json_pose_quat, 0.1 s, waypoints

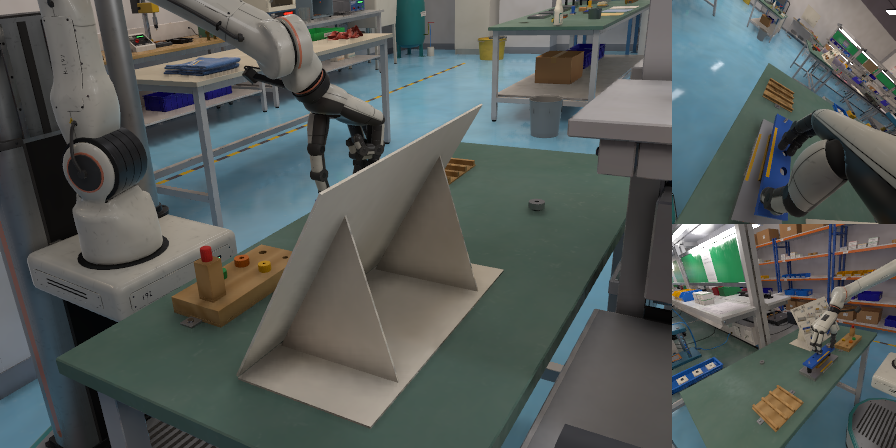R 410 263 101, 0 1 -100, 18 98 1, 73, tips 27 18 177, 34 112 178, 9 112 178, -14 57 94, -30 55 84. Base. Camera 1080 -645 465, -57 73 -37, 81 59 -7
{"arm": {"position": [0.410, 0.263, 0.101], "rotation": [0.000, -0.089, -0.996, -0.007], "gripper": 0.073, "thumb": [0.027, 0.018, 0.177], "index": [0.034, 0.112, 0.178], "middle": [0.009, 0.112, 0.178], "ring": [-0.014, 0.057, 0.094], "little": [-0.030, 0.055, 0.084]}, "base": [0.000, 0.000, 0.000]}

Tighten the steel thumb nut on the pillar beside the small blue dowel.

{"arm": {"position": [0.423, 0.273, 0.101], "rotation": [-0.004, -0.088, -0.996, -0.005], "gripper": 0.067, "thumb": [0.022, 0.024, 0.176], "index": [0.033, 0.112, 0.178], "ring": [-0.014, 0.058, 0.094]}, "base": [0.000, -0.001, 0.000]}
